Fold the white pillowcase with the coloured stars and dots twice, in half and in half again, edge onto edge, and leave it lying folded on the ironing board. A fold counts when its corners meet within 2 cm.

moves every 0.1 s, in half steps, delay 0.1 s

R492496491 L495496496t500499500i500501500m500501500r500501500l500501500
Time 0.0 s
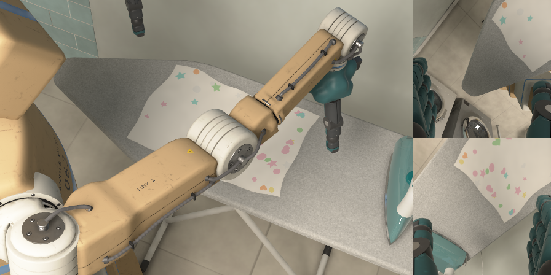C559 R575784439501600500463500593156t500404681i543593684m514593684r486593684l457593684e515728380 L464772507499600499537499407157t500597680i543407683m514407683r486407683l457407683e386729520

R493502490506504502500 L496506485491496498500t500494500i500506500m500506500r500506500l500506500
R494510488512510507500 L496524465478490496500t500488500i500512500m500512500r500512500l500512500
R495518484517516510500 L499532452469486494500t500488500i500512500m500512500r500512500l500512500
R498516483519516512500 L501528448468484493500t500490500i500511500m500511500r500511500l500511500
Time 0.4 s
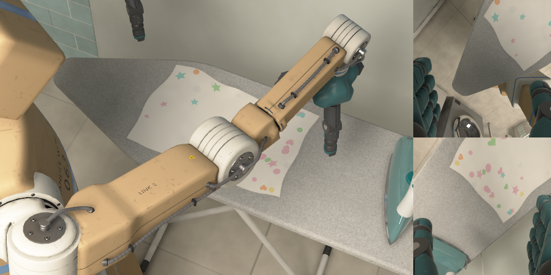C559 R575786439497600508470491595156t500404681i543593684m514593684r486593684l457593684e517734377 L464777501502599485542486411144t500587681i543417684m514417684r486417684l457417684e383729520

R498516483518516513500 L503522450468482493500t500490499i500511500m500511500r500511500l500511500
R498514483516516512500 L504520451465480494500t500490499i500511500m500511500r500511500l500511500
R496514482516518512500 L507516453466480492500t500490500i500511500m500511500r500511500l500511500
R496514482518518513500 L508510456468480493500t500489500i500511500m500511500r500511500l500511500
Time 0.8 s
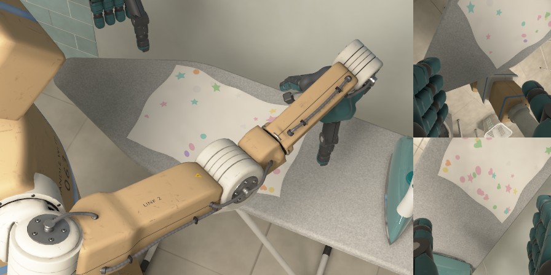C559 R575790436489597521483478596156t500404681i543593684m514593684r486593684l457593684e519741370 L466782491510592462553463424120t500576681i543430684m514430684r486430684l457430684e377729518

R498510479518516513500 L511504458470478493500t500489500i500511500m500511500r500511500l500511500
R498510479516516512500 L515502459469478492500t500489500i500511500m500511500r500511500l500511500
R498508476515516514500 L517500463469478492500t500489500i500511500m500511500r500511500l500511500
R495508476516516515500 L518498469470476493500t500489500i500511500m500511500r500511500l500511500
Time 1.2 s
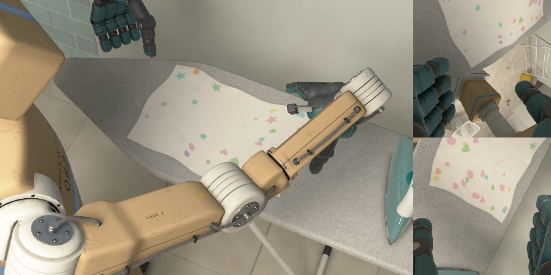C559 R576793433484593532496467594156t500404681i543593684m514593684r486593684l457593684e520747364 L470784483520582447561447441099t500566681i543442684m514442684r486442684l457442684e374730517

R495506474516516515500 L519494472470474493500t500489500i500510500m500510500r500510500l500510500
R493508472516516515500 L520492473472476491500t500489500i500505500m500505500r500505500l500505500
R493506470514516515500 L524490478472476491500t500500499i500500499m500500499r500500499l500500499
R491504468515514516500 L525490484473474492500t500494499i500504499m500504499r500504499l500504499
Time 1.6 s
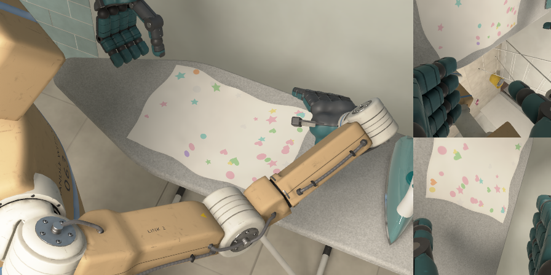C559 R575795428478586546513456589156t500404681i543593684m514593684r486593684l457593684e520756353 L476783477537565434566432470078t500555681i543451684m514451684r486451684l457451684e369734515

R491500468515514516500 L524488488473474492500t500498500i500502500m500502500r500502500l500502500
R488502466515516516500 L524488491473472492500t500495500
R485500464515514516500 L525486494474472491500t500495500i500502500m500502500r500502500l500502500
R483500460514514518500 L524486498474472491500t500487498i500506499m500506499r500506499l500506499
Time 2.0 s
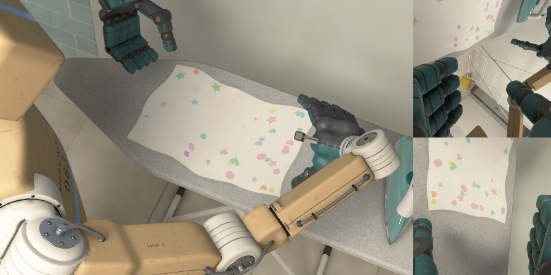C559 R573796422475578557527449582156t500404681i543593684m514593684r486593684l457593684e520762346 L482781475552552432566425494074t500553680i543453684m514453684r486453684l457453684e366736513

R481496458514514518500 L523486502474472491500t500499500i500501500m500501500r500501500l500501500
R478496456513512520500 L524488508473472492500t500500501i500499500m500499500r500499500l500499500
R473494455514512521500 L523488510476472492500t500503501
R469492454514512521500 L522488511476472492500i500498500m500498500r500498500l500498500
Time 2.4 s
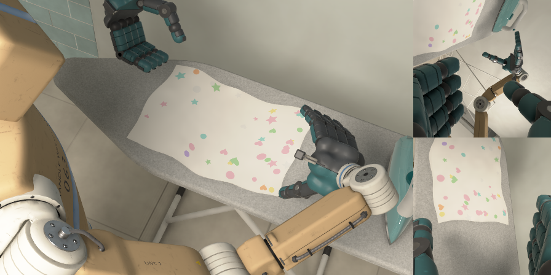C559 R569795414471569567542447573156t500404681i543593684m514593684r486593684l457593684e517769334 L488779477569535436560423523068t500549680i543455683m514455683r486455683l457455683e362742510

R466492452512510521500 L519488514476472492500
R463490450513508522500 L518488519476472492500
R458488449512506524500 L517490520476470492500
R452486447512506524500 L516492522475470494500
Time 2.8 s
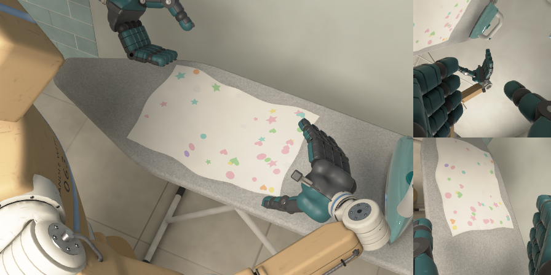C559 R561793402466556576557449564156t500404681i543593684m514593684r486593684l457593684e510778318 L494777482584518449546427551069t500549681i543454683m514454683r486454683l457454683e357750504

R448482449511506526500 L514494525476470495500
R445482447509504524500 L512496527476470495500
R443480450509500524500 L510496527476470492500
R441480451508500523500 L508496526476470492500
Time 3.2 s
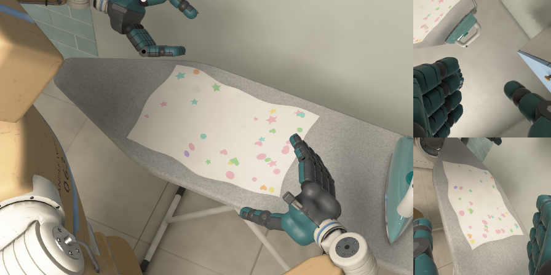C559 R551790393461546580567455559156t500404681i543593684m514593684r486593684l457593684e505781308 L498776487593508464532436570070t500549681i543454683m514454683r486454683l457454683e355756499

R443480455508498523500 L505500526476472495500
R442478457506498525500 L504500525475472494500
R455484467504498518500 L501500518481478496500
R478492483 L498498506
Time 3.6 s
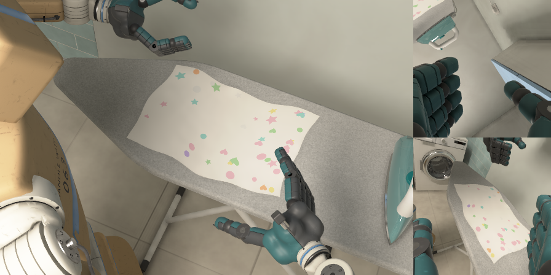C559 R539786384454536582574464557156t500404681i543593684m514593684r486593684l457593684e497784296 L500777494599498484513449585070t500549681i543454683m514454683r486454683l457454683e353766491

R495496496
hold
R500498500502498501500 L497496500
hold
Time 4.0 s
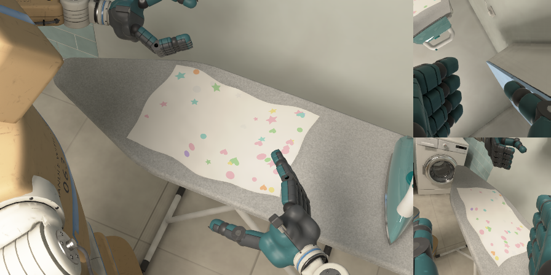C559 R537785383453534581574465557156t500404681i543593684m514593684r486593684l457593684e496784294 L500777494599498486511450586070t500549681i543454683m514454683r486454683l457454683e353768489

hold
L497492498497498498500
L503484502490496497500
L509474504479494494500
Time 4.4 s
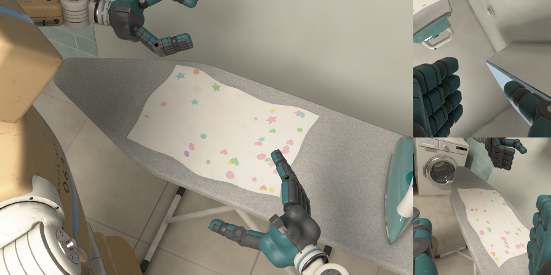C559 R537785383453534581574465558156t500404681i543593684m514593684r486593684l457593684e496784295 L500776495599496487509453588070t500549681i543454683m514454683r486454683l457454683e354769488

L516464505468490493500
L521456508454488491500
L526448509444488488500
L526448509434488488500
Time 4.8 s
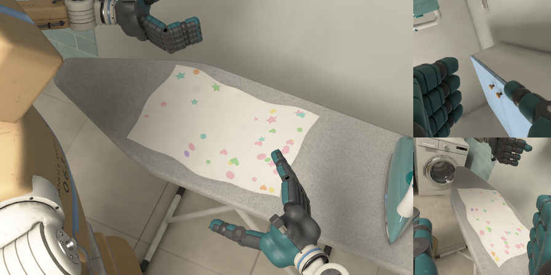C559 R537785383453534581574465558156t500404681i543593684m514593684r486593684l457593684e496784295 L505769497599489496501478597070t500549681i543454683m514454683r486454683l457454683e356773487

L528448506424490488500
L530450503414492488500
L536458499406496489500
L540472490403498493500
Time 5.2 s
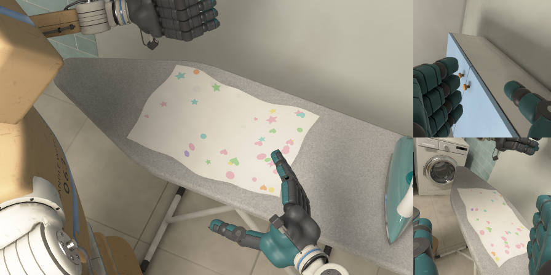C559 R537785383453534581574465558156t500404681i543593684m514593684r486593684l457593684e496785294 L512759498598482512495537593070t500549681i543454683m514454683r486454683l457454683e365784482

L544488478403504500500
L547498457404510505500
L549512441413514513500
L546536442436512525500
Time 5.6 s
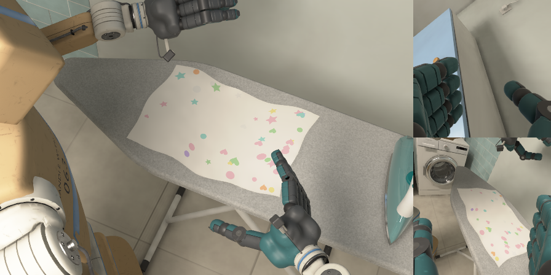C559 R537785383453534581574465558156t500404681i543593684m514593684r486593684l457593684e496785294 L524759491598496517497592538070t500549681i543454683m514454683r486454683l457454683e385797470

L538566459464510538500
L528592476485510546500
L518602483495510551500
L507600478496512552500
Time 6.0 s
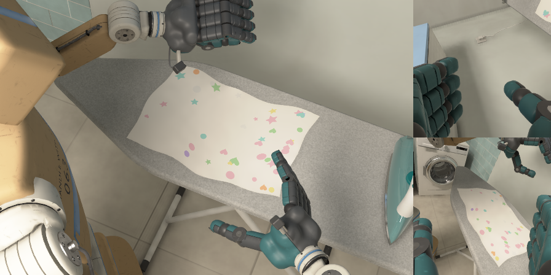C559 R538785383453534581574465557156t500404681i543593684m514593684r486593684l457593684e496785294 L532777483595529510470593521070t500549681i543454683m514454683r486454683l457454683e398800466

L498592469497516550500
L490582463499518549500
L483570460498520546500
L477560458497520545500
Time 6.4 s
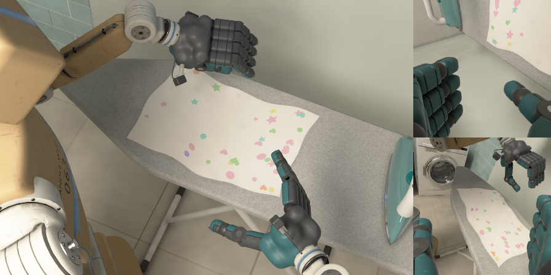C559 R538785383453534581574465558156t500404681i543593684m514593684r486593684l457593684e496785294 L531795476582557500445580524070t500549681i543454683m514454683r486454683l457454683e406800464

L474550458496520539500
L474536461495518536500
L478522466496516532500
L484508471495512526500
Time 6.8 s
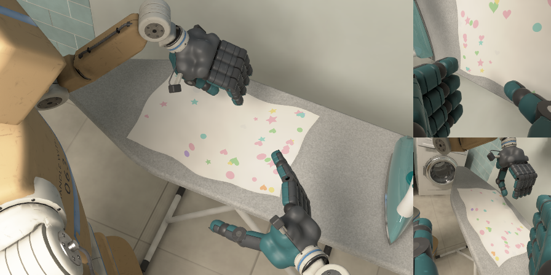C559 R538785383453534581574465557156t500404681i543593684m514593684r486593684l457593684e496785294 L525806466560579487428561532070t500549681i543454683m514454683r486454683l457454683e418799462

L488500476495510524500
L492494481496506519500
L494492485498504513500
L494492491498502509500
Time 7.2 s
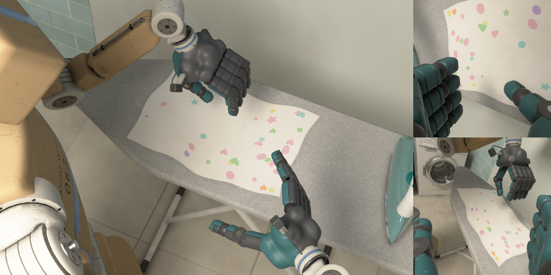C559 R538785383453534581574465557156t500404681i543593684m514593684r486593684l457593684e496785294 L524806461548586481421552534070t500549681i543454683m514454683r486454683l457454683e426797461

L495494496498502506500
L496496499
hold
L497498500
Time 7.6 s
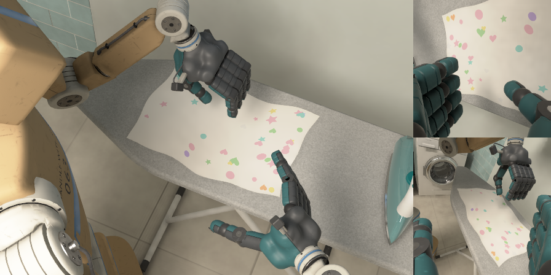C559 R538785383453534581574465557156t500404681i543593684m514593684r486593684l457593684e496785294 L523805460546587480420550534070t500549681i543454683m514454683r486454683l457454683e428797462

hold
hold
hold
L496496502
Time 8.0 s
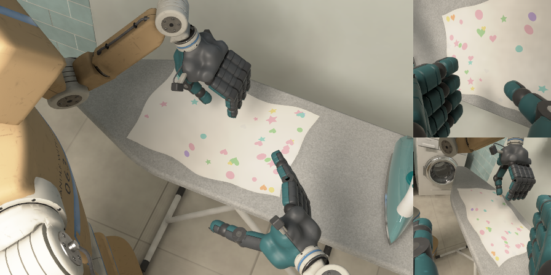C559 R538785383453534581574465557156t500404681i543593684m514593684r486593684l457593684e496785294 L523805460546587480420550534070t500549681i543454683m514454683r486454683l457454683e428797462

hold
L496496502
hold
hold
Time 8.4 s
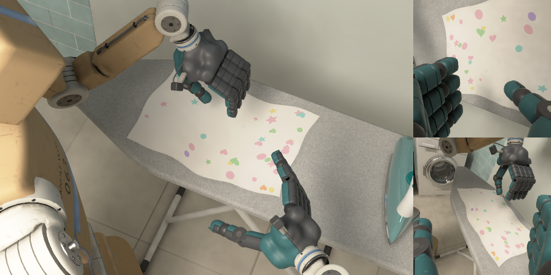C559 R538785383453534581574465557156t500404681i543593684m514593684r486593684l457593684e496785294 L523805461546587480420550534070t500549681i543454683m514454683r486454683l457454683e428797462

hold
R497494500e504492508 Le501494496
R497488500e504486508 L497498500
R497480500e506482509 Le497486490
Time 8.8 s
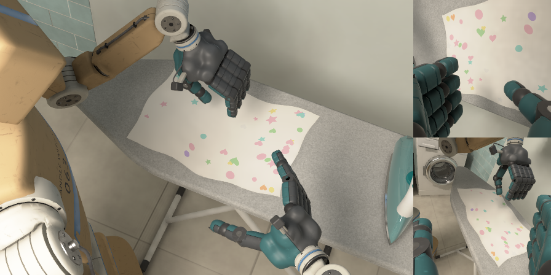C559 R538785383453534581574465557156t500404681i543593684m514593684r486593684l457593684e496784294 L523805461546587480420550534070t500549681i543454683m514454683r486454683l457454683e427796462

R497476500e507478508 Le496484489
R497468500e507472508 L497498500e492478487
R497464500e505466506 Le491474486
R496460502e504462508 Le489470484
